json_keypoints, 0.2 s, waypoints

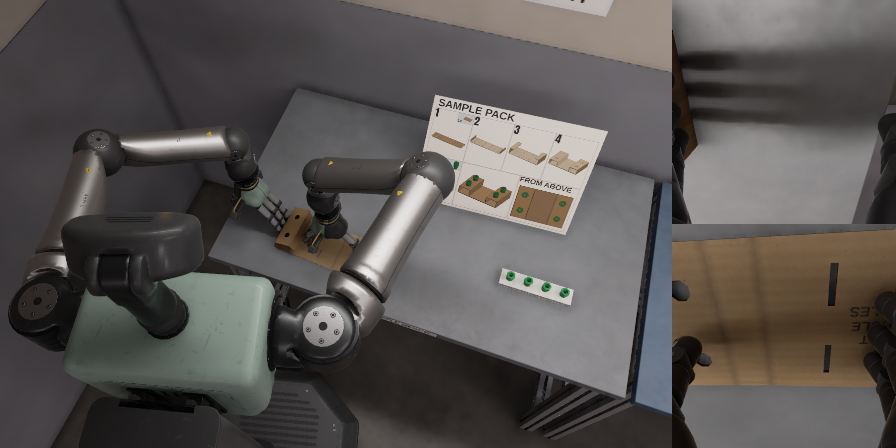R 456 -189 24, -3 -7 -100, 31 95 -7, 115, tips 0 -68 145, 23 66 147, 0 65 147, -23 65 147. L 534 33 41, -1 0 -100, 35 94 0, 126, tips 0 76 144, 23 -77 145, 0 -78 145, -23 -77 146. Base. Camera -191 -325 1348, 47 9 -88, 10 -99 -5
{"right": {"points": [458.9, -180.9, 144.1, 434.5, -253.1, 29.4, 477.0, -125.2, 19.5], "thumb": [0.0, -67.6, 145.2], "index": [23.0, 66.2, 146.6], "middle": [0.0, 65.2, 146.9], "ring": [-23.0, 65.5, 146.9]}, "left": {"points": [534.6, 33.0, 161.4, 559.6, 101.4, 41.2, 508.1, -35.4, 41.5], "thumb": [0.0, 76.2, 144.4], "index": [23.0, -77.4, 145.3], "middle": [0.0, -77.6, 144.6], "ring": [-23.0, -76.9, 145.5]}, "base": [0.0, 0.0, 0.000]}

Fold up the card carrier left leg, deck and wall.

{"right": {"points": [460.8, -177.3, 134.7, 433.0, -256.1, 24.1, 476.4, -125.3, 7.1], "thumb": [0.0, -67.0, 144.9], "index": [23.0, 66.1, 146.6], "middle": [0.0, 69.2, 145.9], "ring": [-23.0, 62.3, 147.9]}, "left": {"points": [531.3, 25.5, 159.6, 555.5, 94.2, 39.5, 505.1, -42.9, 39.7], "thumb": [0.0, 75.9, 145.0], "index": [23.0, -74.0, 146.8], "middle": [0.0, -76.8, 146.2], "ring": [-23.0, -77.4, 145.5]}, "base": [0.0, 0.2, 0.000]}
